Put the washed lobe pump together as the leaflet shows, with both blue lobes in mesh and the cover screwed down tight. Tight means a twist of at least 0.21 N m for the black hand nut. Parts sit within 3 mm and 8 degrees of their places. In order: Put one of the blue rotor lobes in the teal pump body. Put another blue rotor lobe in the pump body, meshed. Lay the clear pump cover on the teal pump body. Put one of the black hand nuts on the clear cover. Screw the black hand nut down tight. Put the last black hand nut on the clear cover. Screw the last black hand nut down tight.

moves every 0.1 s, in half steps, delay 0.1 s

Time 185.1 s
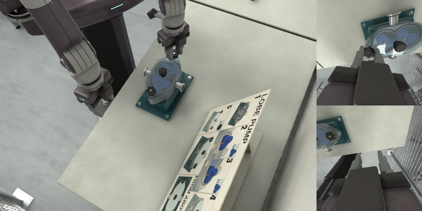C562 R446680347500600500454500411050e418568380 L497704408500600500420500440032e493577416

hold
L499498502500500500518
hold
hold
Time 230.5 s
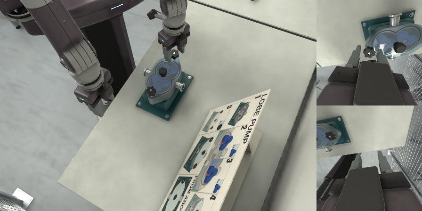C562 R446680347500600500454500411050e418568380 L497704408498600500429499430049e497577410

hold
hold
hold
hold
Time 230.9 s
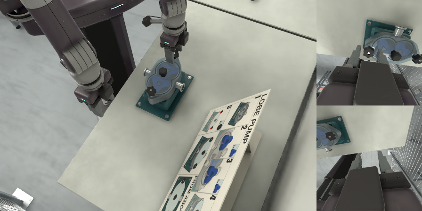C562 R446680347500600500454500411050e418568380 L497704408499600499451499413049e497577409

L499498502500500500495
hold
L499500502500500500495
hold
L499498502500500500495
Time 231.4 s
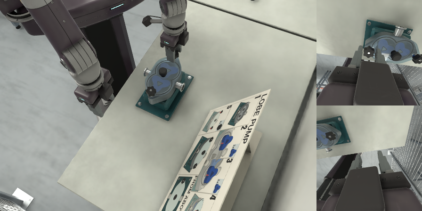C562 R446680347500600500454500411050e418568380 L497704408498600499451499413039e497577409

hold
L499498502498500499495
hold
hold
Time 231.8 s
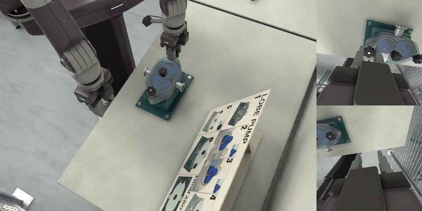C562 R446680347500600500454500411050e418568380 L497704408499600499451499413033e498577409

L499498502500500500495
hold
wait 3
L499498502500508500500
L499498502500536500500
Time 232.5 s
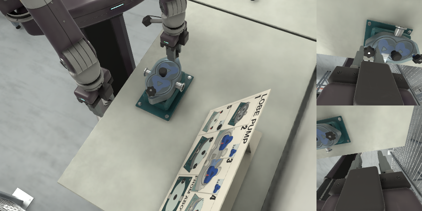C562 R446680347500600500454500411050e418568380 L497704408499600499451499413032e497577409

L499498502500564500500
L499498502500572500500
L499498502500546500500
hold
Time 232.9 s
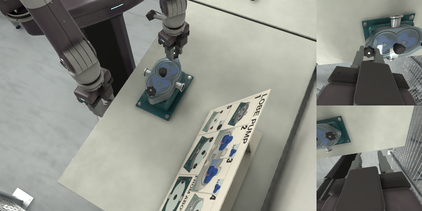C562 R446680347500600500454500411050e418568380 L497704408498600500423499436032e497577410

hold
L499498502500500500518
hold
hold
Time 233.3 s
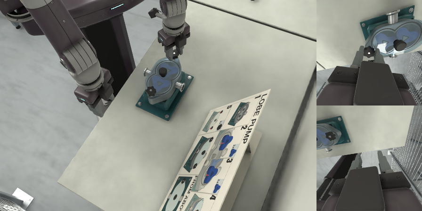C562 R446680347500600500454500411050e418568380 L497704408498600500418499442047e497577411

hold
hold
L499500502499500497500
hold
L499498502499500497500e494500503
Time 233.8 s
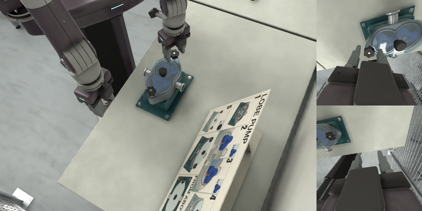C562 R446680347500600500454500411050e418568380 L497704408499600500418499442050e496577411

Le498500499
hold
hold
hold
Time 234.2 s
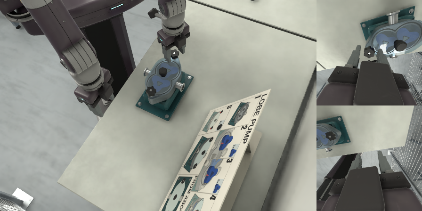C562 R446680347500600500454500411050e418568380 L497704408500600500418500442050e495577412

L497498501500492500500
L497498501500454500500
L499498502500412500500
L498498503500392500500
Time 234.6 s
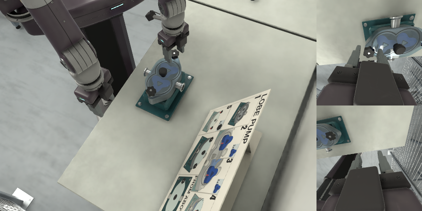C562 R446680347500600500454500411050e418568380 L497704408500600500433500426050e495577412

L498500503500396500500
L497498501500434500500
L497498501500474500500
hold
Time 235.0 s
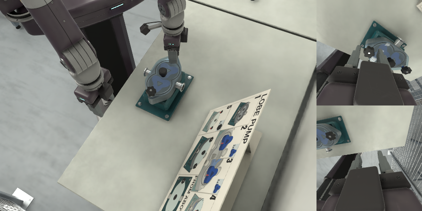C562 R446680347500600500454500411050e418568380 L497704408500600500487500401050e493578414

hold
hold
L501498503
hold
L499498502
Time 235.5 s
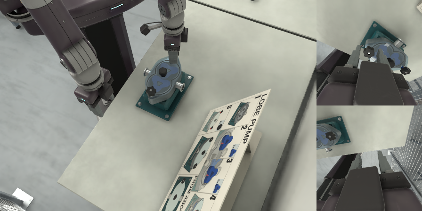C562 R446680347500600500454500411050e418568380 L497704408500600500487500401050e493578414

L497498501498500499495
hold
hold
hold
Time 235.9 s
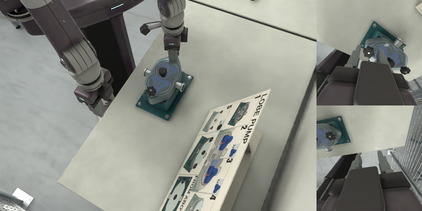C562 R446680347500600500454500411050e418568380 L497704408501600499487500401050e493578415

hold
hold
L499500502500500500495
hold
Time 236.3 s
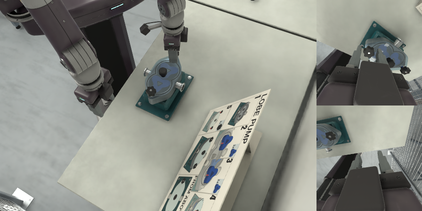C562 R446680347500600500454500411050e418568380 L497704408501600500487500401040e493578415

L499498502500500500495
hold
L499498502500500500495
hold
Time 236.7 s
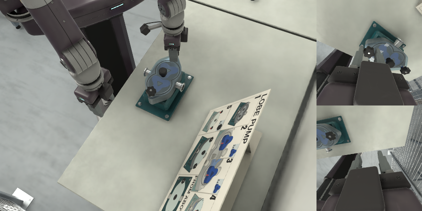C562 R446680347500600500454500411050e418568380 L497704408501600500487500401032e493578415

L499498502500500500495
hold
hold
hold
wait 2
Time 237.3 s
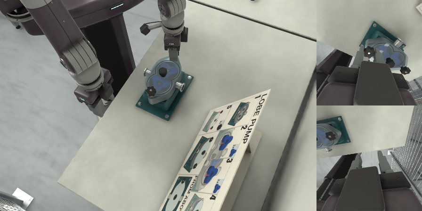C562 R446680347500600500454500411050e418568380 L497704408500600500487500401032e493578415

hold
L499498502500516500500
L499498502500546500500
L499500502500568500500
L497500501500574500500
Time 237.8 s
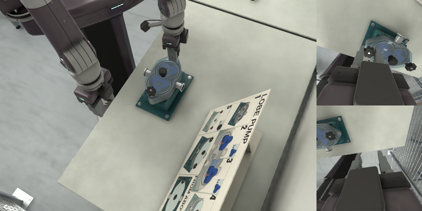C562 R446680347500600500454500411050e418568380 L497704408500600499467500406032e493578416

L497500501500576500500
L496498502500576500500
L498498503500558500500
L498498503500530500500
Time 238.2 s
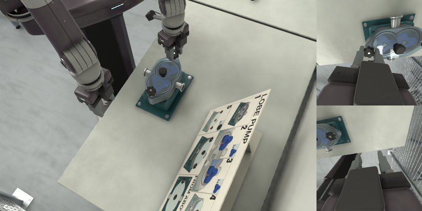C562 R446681347500600500454500411050e418568380 L497704408500600499423500436032e493578416

hold
hold
hold
L498498503500498500518e501498494
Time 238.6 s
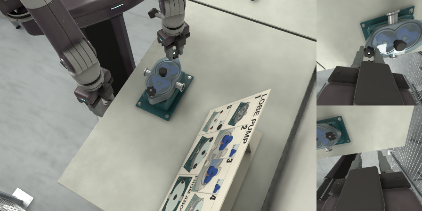C562 R446680347500600500454500411050e418568380 L497704408500600499418500443032e493578416

Le501498494
Le500498496
Le499500497
Le499500497
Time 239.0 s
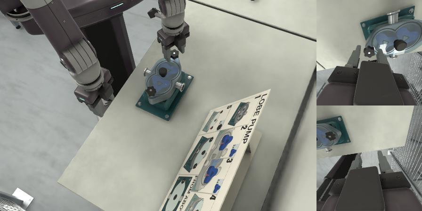C562 R446680347500600500454500411050e419568380 L497704408500600499419500442050e493578415

Le498500499
Le498500499
Le498500499
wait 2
R499496502
R499490502
R499482502e501482498 L499500502e494502510
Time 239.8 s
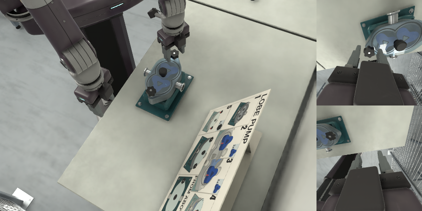C562 R446680347500600500454500411050e418568380 L497704408500600499419500442050e494578415

R499474502e502474497
R499468502e501468498
R497466501e501466498
R497466501e501466498
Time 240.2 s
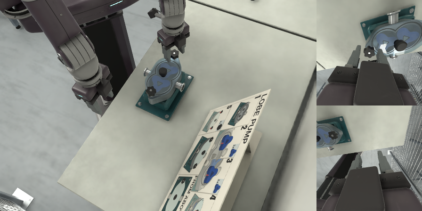C562 R446675347500600500454500411050e418563380 L497705408500600500419500442050e493578416

R499470502e500472500
R498478503e500480500
R498484503e500484500
R499484502e501486498
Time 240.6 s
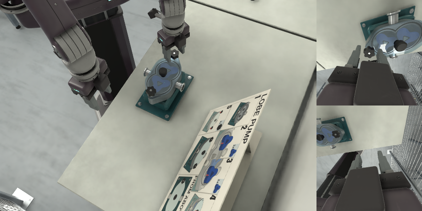C562 R446669347500600500454500411050e419557380 L497705408500600500419500442050e493578416

R499484502e500486500 L497498501
R497486501e500488500
R497490501e500492500
R499492502e500494500
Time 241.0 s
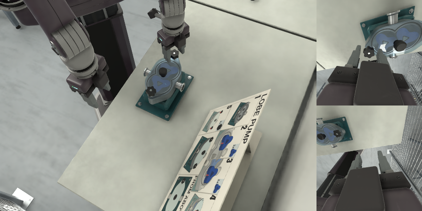C562 R446667347500600500454500411050e419554380 L497705408500600500419500442050e493578416

R499494502e500496500
R499494502e500496500
hold
hold
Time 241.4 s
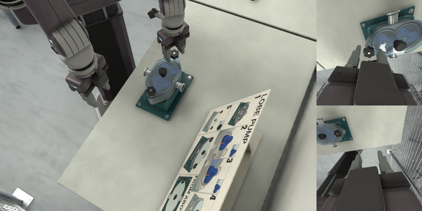C562 R446666347500600500454500411050e419553380 L497705408500600499419500442050e493578416

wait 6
L499498502
hold
hold
hold
hold
hold
L499498502500500500495
hold
hold
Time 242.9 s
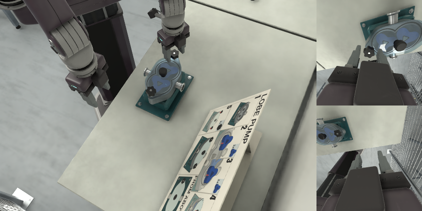C562 R446665347500600500454500411050e419553380 L497704408500600500419500442045e493578416

L499498502500500500495
hold
L497500501500500500495
hold
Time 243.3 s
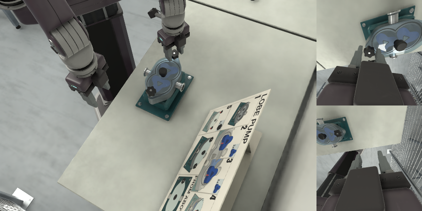C562 R446665347500600500454500411050e419553380 L497704408500600500419499442035e493578415

L499498502498500499495
hold
L499498502500500500495
hold
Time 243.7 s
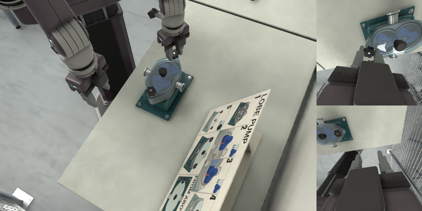C562 R446665347500600500454500411050e419553380 L497705408500600499419499442032e493578416

hold
hold
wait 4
L499498502500504500500
L499498502500516500500
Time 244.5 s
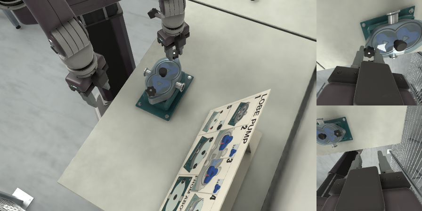C562 R446665347500600500454500411050e419553380 L497705408500600499419499442032e493578416

L499498502500528500500
L499498502500532500500
L499498502500532500500
L499498502500532500500
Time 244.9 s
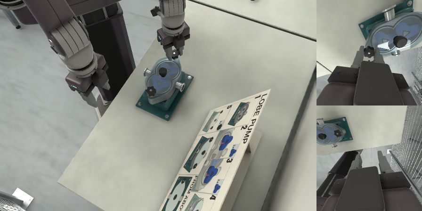C562 R446665347500600500454500411050e419553380 L497705408500600500410499456032e493578416

L497498501500532500500
L497498501498532499500
L497498501498532499500
L499498502500532500500
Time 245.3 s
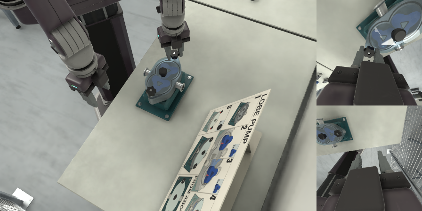C562 R446665347500600500454500411050e419553380 L497705408500600499402500478032e493578416

L499498502500532500500
L499498502501530498500
L499498502500530500500
L499498502500532500500
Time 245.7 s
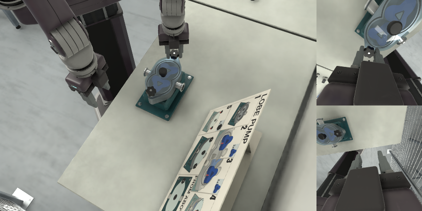C562 R446665347500600500454500411050e419553380 L497705408500600500400500501032e493578416

L499498502498532499500
L497498501498532499500
L497498501501532498500
L497498501501532498500
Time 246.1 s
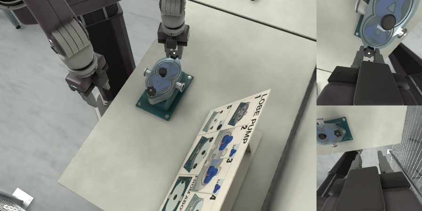C562 R446665347500600500454500411050e419553380 L497705408499600499403500524032e493578416

L499498502500526500500
L499498502498514499500
hold
hold
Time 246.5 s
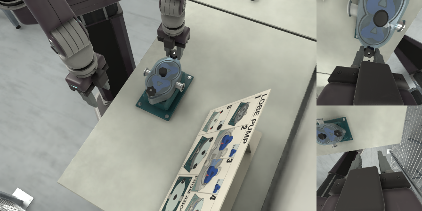C562 R446665347500600500454500411050e419553380 L497705408500600500409500541032e493578416

L499498502500502500500
L499498502500526500500
L499498502500556500500
L499498502500574500500
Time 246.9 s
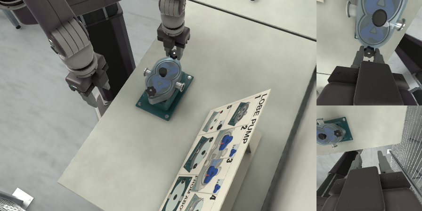C562 R446665347500600500454500411050e419553380 L497705408500600500412500548032e493578416

L499498502498580499500
L499498502498580499500
L499498502500580500500
L499498502500578500500
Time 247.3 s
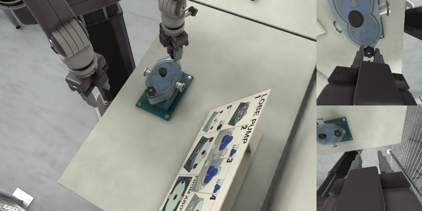C562 R446665347500600500454500411050e419553380 L497705408500600499451500587032e493578416

L499498502498578499500
L499498502498578499500
L499498502498578499500
L499498502498578499500
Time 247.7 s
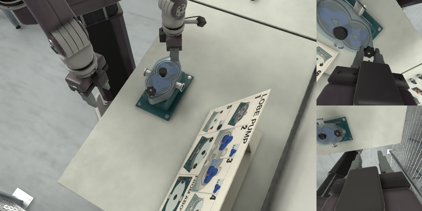C562 R446665347500600500454500411050e419553380 L497705408499600500507500600032e493578416

L497498501498580499500
L497498501498580499500
L497498501498578499500
L499498502500578500500
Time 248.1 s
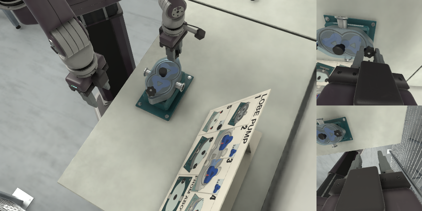C562 R446665347500600500454500411050e419553380 L497705408500600500561500579032e493578416

L499498502500578500500
L499498502500578500500
L499498502498578499500
L499498502498578499500
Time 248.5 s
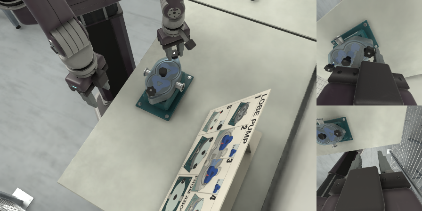C562 R446665347500600500454500411050e419553380 L497705408500600500594500533032e493578416

L499498502500580500500
L499498502500580500500
L499498502500578500500
L499498502498578499500
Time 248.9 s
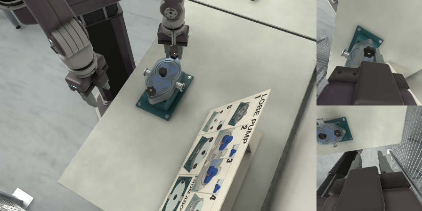C562 R446665347500600500454500411050e419553380 L497705408499600500597500475032e493578417

L499498502498578499500
L499498502498578499500
L499498502499578497500
L499498502499578497500
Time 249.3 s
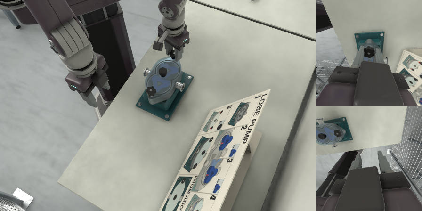C562 R446665347500600500454500411050e419553380 L497705408499600499567500426032e493578417

L499498502500578500500
L499498502500578500500
L499498502498576499500
L499498502498552499500
